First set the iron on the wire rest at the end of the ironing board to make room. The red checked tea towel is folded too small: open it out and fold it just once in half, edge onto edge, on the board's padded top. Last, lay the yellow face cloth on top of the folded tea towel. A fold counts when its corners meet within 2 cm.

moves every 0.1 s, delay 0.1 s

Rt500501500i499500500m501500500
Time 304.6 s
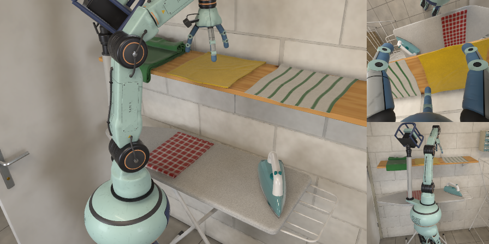C530 R514600541500600500489500599142t500418647i571541647m429541647e448582506

R501501499500501500500t500512500i490494500m510494500
R504501496501503500500
R508503492501507501500t500511499i491495499m509495499
R512505488501510502500t500507499i491495499m509495499
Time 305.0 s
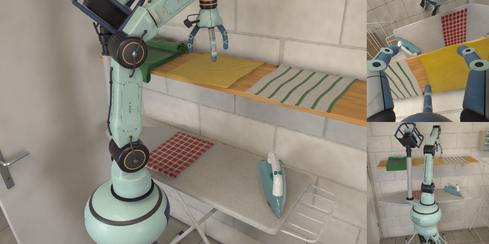C530 R516600540500600501493499600126t500429647i561535647m439535647e448582506

R516506484502513502500t500506500i490495500m510495500
R519506482502516502500t500505500i490494500m510494500
R519507480502517502500t500506500i489494500m511494500
R520508480502517502500t500507500i490494500m510494500
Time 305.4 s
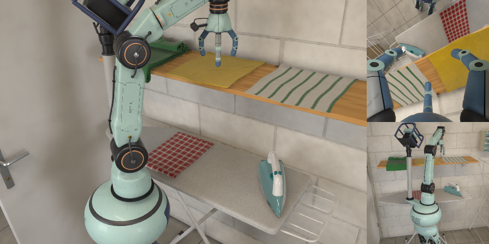C530 R523603533497600504514496599105t500436647i551530647m449530647e452582506

R520508480502517502500t500508500i490494500m510494500
R520507481502516501500t500508500i491495500m509495500
R520507481502516501500t500508500i496497500m504497500
R519507481502517502500t500509500i497498500m503498500
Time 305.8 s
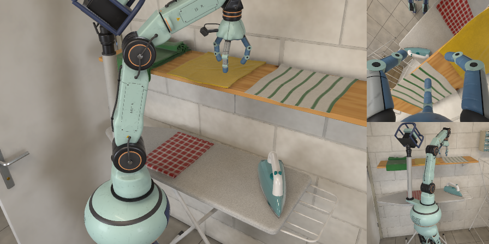C530 R531606524496599509539493592081t500446646i540523647m460523647e457583505

R519507480502517502500t500510500
R519507480502516502500t500503500i492495499m508495499
R520508480502517502500t500514498i478487494m522487494
R520508481502517502500t500506499i493496499m507496499
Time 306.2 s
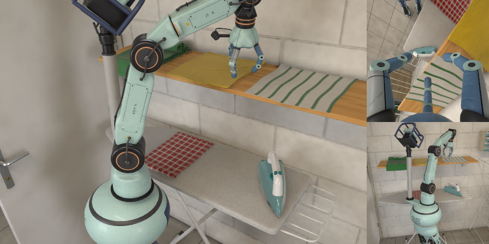C530 R540609515495599514562492578068t500455647i535520646m465520646e463585503

R519508480502517502500t500501500i506504501m494504501
R519507480502516502500
R519507481502516502500
R520508481502517502500
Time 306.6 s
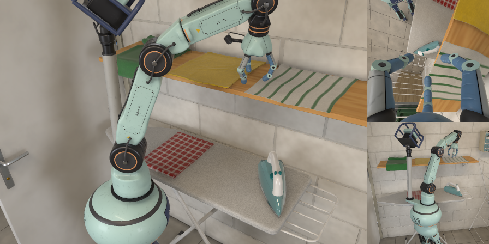C530 R548613506496598519580492560066t500458646i535520646m465520646e471588500

R520508481503517501500
R519508480503517501500
R518507480502516502500
R519507480502516502500
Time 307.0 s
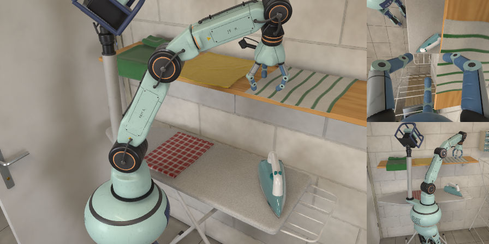C530 R557616497499597524593492536070t500457646i537522646m463522646e478591496

R519507482502516502500
R516507484502514502500
R512505487501511501500
R508503492501507500500
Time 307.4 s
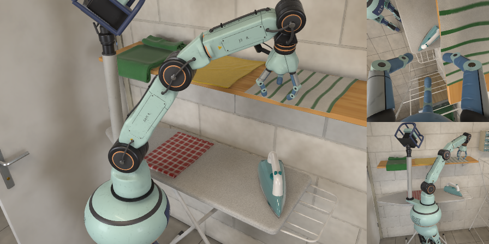C530 R564619489502596527599494514070t500457646i537522646m463522646e487596491

R505501496501504500500
hold
hold
hold
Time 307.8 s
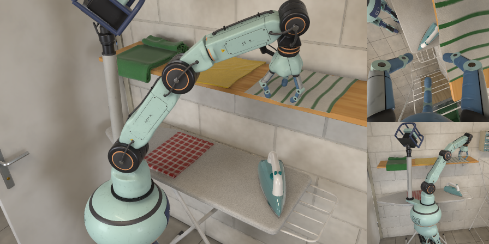C530 R566619488503596528599494509070t500457646i537522646m463522646e489598490

R499501500
R500504500e500504500
R500509500500500501500e502511499
R499515500e504520499
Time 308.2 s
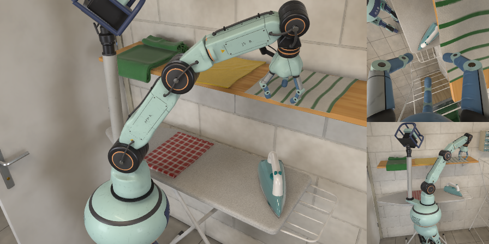C530 R566621488503596528599495509070t500457646i537522646m463522646e489598490

R498517500e505528498
R498521500e504533498
R498527500e499529500
R499534500500500501500e495524501
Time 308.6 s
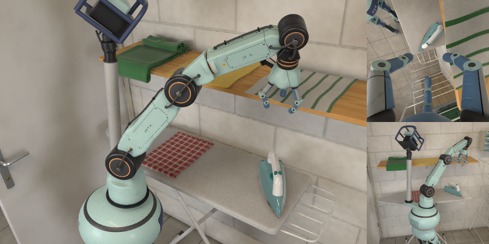C530 R566630487502596528599495509070t500457646i537522646m463522646e490609489

R499532501e498524501
R500530500499500502500e500526501
R499527500e501525500
R499525500500500501500e500523500
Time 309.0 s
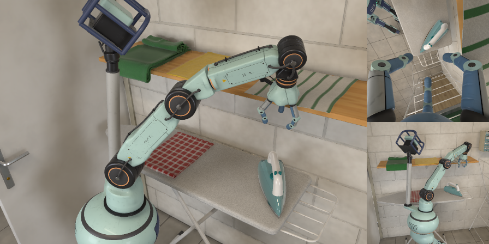C530 R565644487500596527600498509070t500457646i537522646m463522646e489620489

R500524500500500501500e502525499
R500524500500500501500e502523499
R500524500500500501500e501522500
R500524500500500501500e501522500
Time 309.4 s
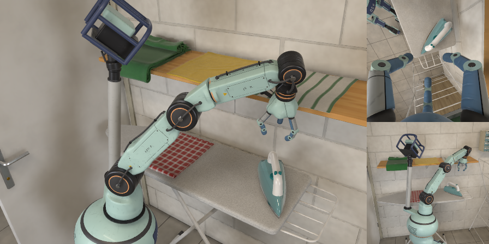C530 R565655487498596527600499509070t500457646i537522646m463522646e489631489

R501525500e501522500
R501523500500500501500e502523500
R501523500e503523500
R502524500500500501500e503523500
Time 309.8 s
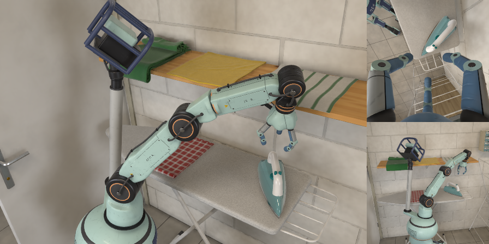C530 R565666487497596527600501509070t500457646i537522646m463522646e490641489

R503525501e503522501
R503525501500500501500e503522501
R503526501e504523501
R504527500500500501500e505524501
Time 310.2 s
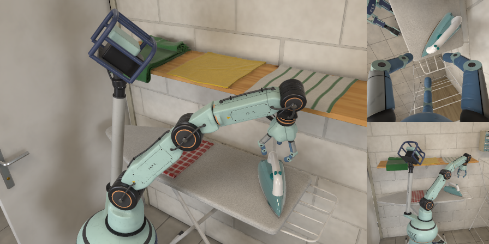C530 R566677488496596527600502509070t500457646i537522646m463522646e491650489

R505526500e506525500
R505526501500500501500e506525501
R505528501e507526501
R506526501499500501500e508528501
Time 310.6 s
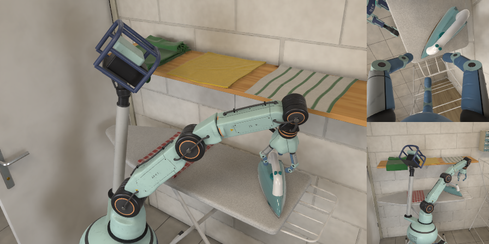C530 R568689488494596527600503509070t500457646i537522646m463522646e494661489

R505521500e510528500
R503516500500500501500e508522499
R502510500e504512499
Re501503500
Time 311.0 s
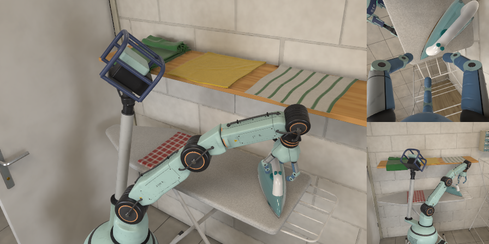C530 R570697488493596526599505509070t500457646i537522646m463522646e497673489

hold
hold
R501501503502501500500
R502500507503502500500
R503499513506504499500
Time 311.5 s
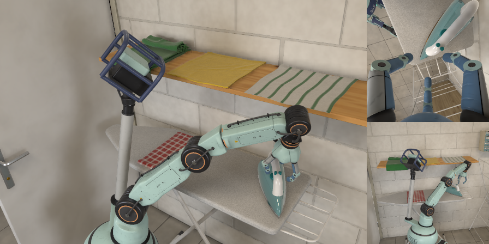C530 R570698489493596527600504509070t500457646i537522646m463522646e497673489

R504498518509506498500
R504497522511507498500
R505497525513508498500
R505498523512508499500
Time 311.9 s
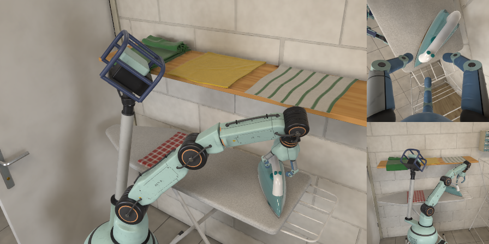C530 R572697496498592539600502501070t500457646i537522646m463522646e495670490

R504498519510507499500
R504498515508505498500
R502499509505503499500
R501499504
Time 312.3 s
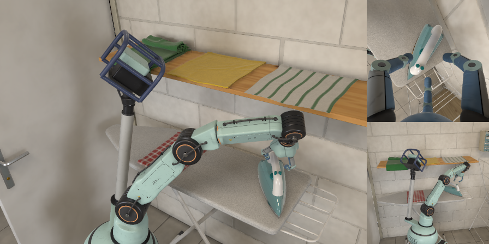C530 R574695506505585552600500490070t500457646i537522646m463522646e490667492

R501500501
hold
hold
R500504502
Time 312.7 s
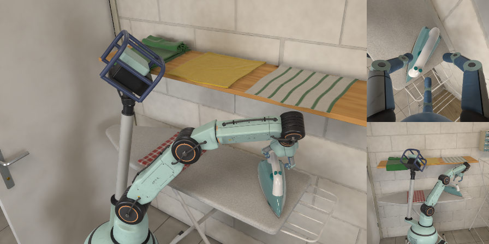C530 R575695507505584554599500489070t500457646i537522646m463522646e490666492

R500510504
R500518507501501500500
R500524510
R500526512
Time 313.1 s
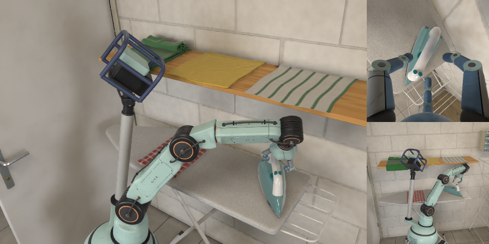C530 R575701509506584555599500489070t500457646i537522646m463522646e488665493

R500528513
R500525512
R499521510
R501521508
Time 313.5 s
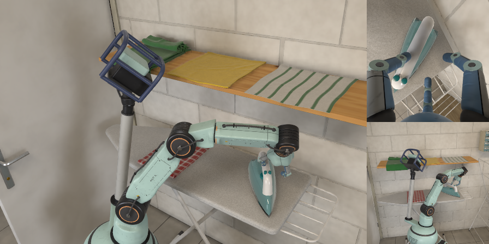C530 R574711514506583555599501489073t500453646i537522646m463522646e486663496

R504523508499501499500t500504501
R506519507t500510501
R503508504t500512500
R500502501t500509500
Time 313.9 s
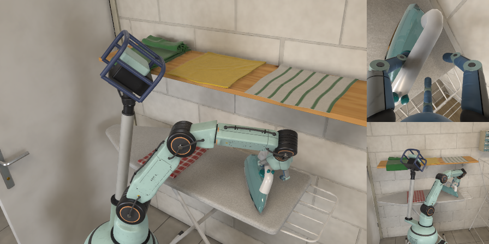C530 R574718517506584554599501488072t500454647i537522646m463522646e485662497

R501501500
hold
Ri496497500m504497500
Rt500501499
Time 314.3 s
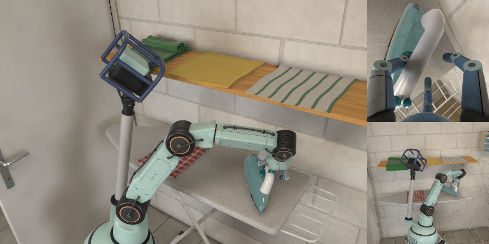C530 R574718517506584554599500488069t500459647i537522646m463522646e485662498

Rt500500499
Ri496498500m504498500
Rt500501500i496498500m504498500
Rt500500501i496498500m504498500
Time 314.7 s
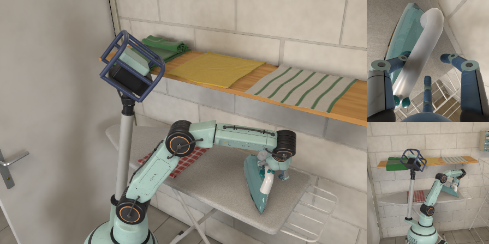C530 R574719517507584554599500488063t500456646i533519647m467519647e485662498

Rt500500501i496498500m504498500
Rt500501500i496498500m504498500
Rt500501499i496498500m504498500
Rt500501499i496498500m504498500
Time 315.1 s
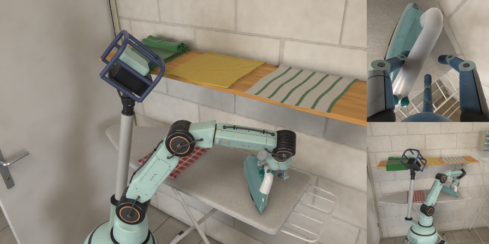C530 R574718517507584554599500488058t500453647i528516646m472516646e485662498

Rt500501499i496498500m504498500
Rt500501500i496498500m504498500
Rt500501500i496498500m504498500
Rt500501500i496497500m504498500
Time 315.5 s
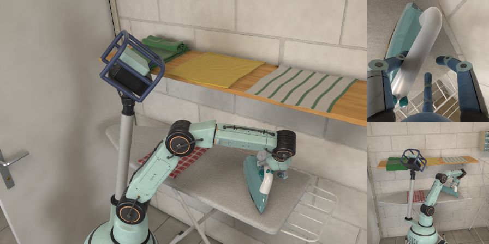C530 R574719517507584554599500488053t500451647i524514646m476514646e485662498

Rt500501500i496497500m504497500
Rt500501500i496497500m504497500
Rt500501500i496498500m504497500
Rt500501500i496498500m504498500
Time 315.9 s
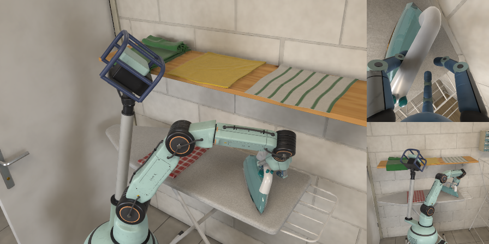C530 R574719517507584554599500488047t500449647i519511647m481511647e485662498

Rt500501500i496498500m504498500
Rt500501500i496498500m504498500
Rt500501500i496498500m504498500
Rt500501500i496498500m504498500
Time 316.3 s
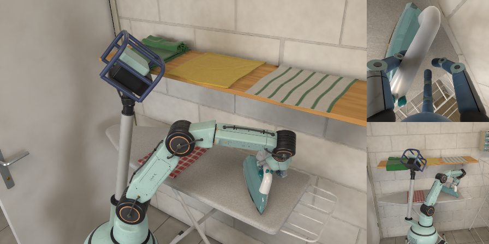C530 R574719517507584554599500488042t500447647i515509647m485509647e485662498

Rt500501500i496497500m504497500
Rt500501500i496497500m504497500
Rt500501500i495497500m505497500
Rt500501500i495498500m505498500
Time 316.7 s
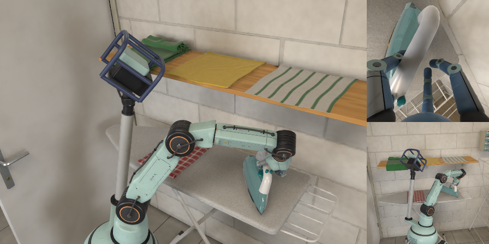C530 R574719517507584554599500488037t500445647i510506647m490506647e484662498

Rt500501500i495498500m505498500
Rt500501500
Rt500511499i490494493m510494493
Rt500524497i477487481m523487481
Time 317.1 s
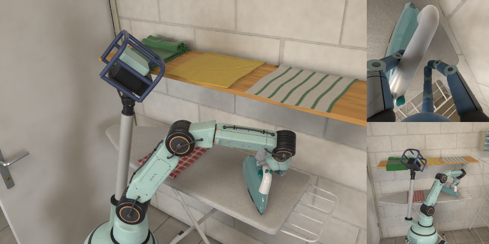C530 R574719517507584554599500488032t500444647i507504647m493504647e484662498

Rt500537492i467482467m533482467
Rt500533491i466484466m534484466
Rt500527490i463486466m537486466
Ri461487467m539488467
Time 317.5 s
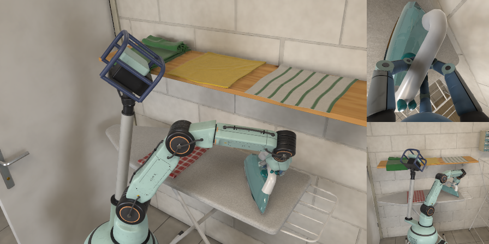C530 R574719517507584554599500488016t500472642i504493642m496490641e485662498

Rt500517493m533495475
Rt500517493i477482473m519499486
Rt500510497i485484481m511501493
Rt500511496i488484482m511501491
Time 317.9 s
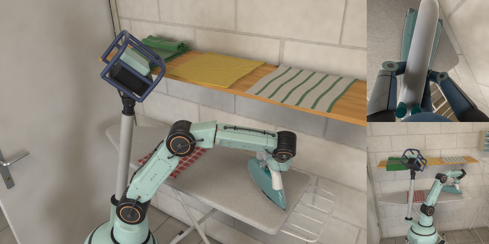C530 R575720517507584554599499488025t500485638i480497632m517481629e485662498

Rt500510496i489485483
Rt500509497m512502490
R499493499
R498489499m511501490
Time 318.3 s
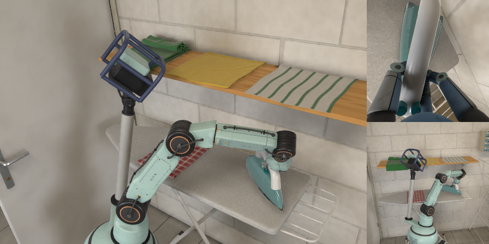C530 R575719517507584554599499488024t500488638i479497632m517481630e484662498

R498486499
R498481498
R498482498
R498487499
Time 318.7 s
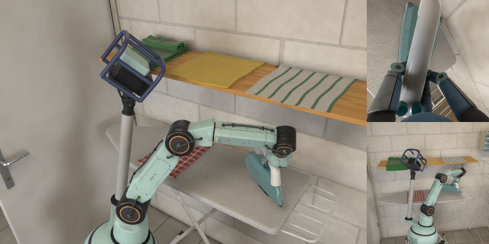C530 R574713517507584554599499488024t500488639i479497632m517480630e484661498

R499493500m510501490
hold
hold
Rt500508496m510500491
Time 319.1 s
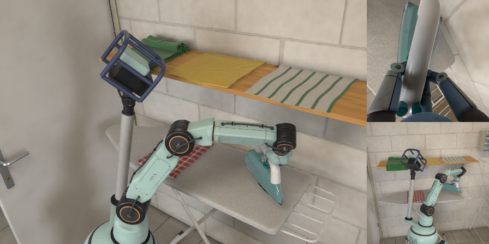C530 R574712517507584554599499488023t500489639i479497632m517480630e484661498

R499496499501500502500m509500492
hold
R501497497500501501500
R503498495500503501500
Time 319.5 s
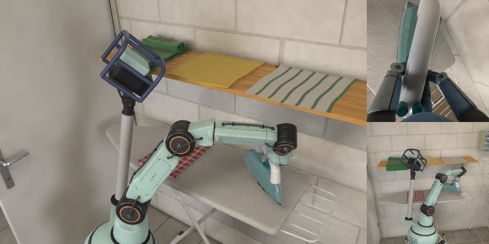C530 R574712517507584554599500488023t500489639i479496632m517480630e484662497

R508498490500506502500t500508495
R515498485500510502500
R521499481500513502500m508500492
R524500477500515502500
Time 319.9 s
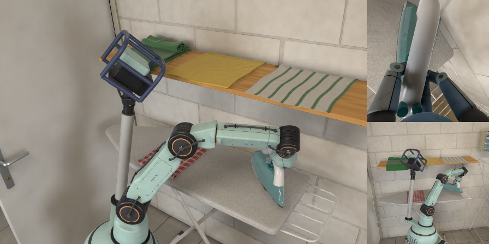C530 R580712512512584553597501476024t500489639i479496632m517480630e486663496

R526500476499517502500m508501493
R526499475499517502500
R525499476500517501500
R526500476500517501500
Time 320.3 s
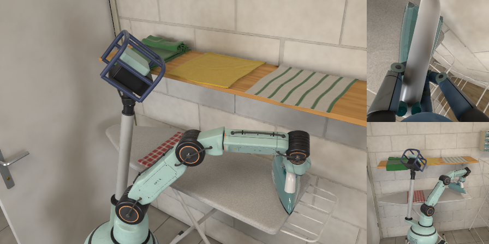C530 R592714501523585548588503453024t500489638i479496632m517480630e493669492

R526500476500517502500
R525501476500517502500
R523503478500516501500m507500494
R521505481500514501500
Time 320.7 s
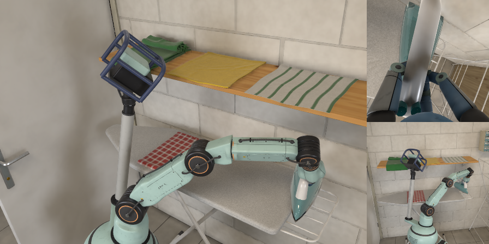C530 R604716490532586540574504432024t500489638i479496632m517480630e500677488

R517509484500511501500
R511513488500508501500t501509495
R506515493500505500500t501509495
R501516498t501509495m506500494
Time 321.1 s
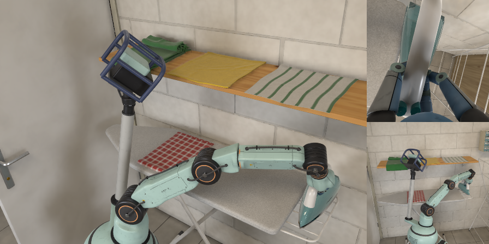C530 R611722484537587534562504422023t500490638i479496632m517480630e505684485

R499514500t501508495
R498510500t501509495
R498505499t501509495
R498501499
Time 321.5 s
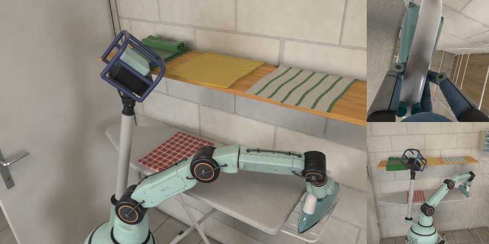C530 R612729483538586533562503422023t500490638i479496632m517480630e505682486

R498499499t501509494m506500495
Rt501509494
R498497500t501509494m505501496
Rt501509494
Rt501509494
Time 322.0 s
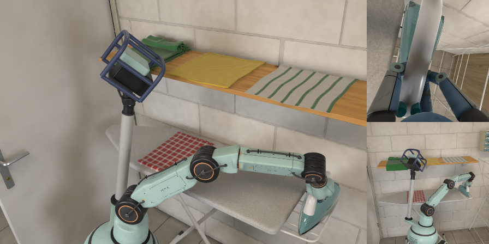C530 R612730483538586533562503422024t500490638i479496632m518479629e504682486

Rt501509495
hold
R497496500t501509495
Rt501509495m504501496
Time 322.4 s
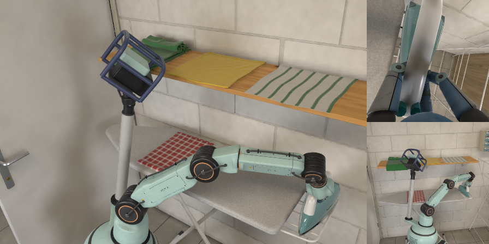C530 R612730483538586533562503422023t500490637i479496632m517480630e504682486

Rt501509495
Rt501509495
Rt501509495m504501497
Rt501509495
R498497499502501501500t501509494
R498498499t501509494
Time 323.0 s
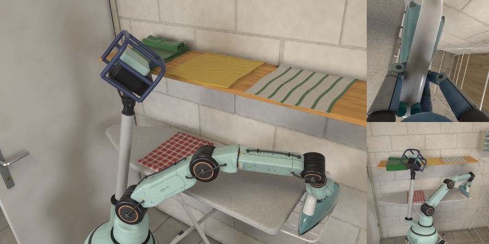C530 R611730483538586533562503422023t500490638i479496632m517480630e504682486

R499499500501500500500t501509494
R499500500t501509494
R499501499t501509494m503501498
R499502499t501509494
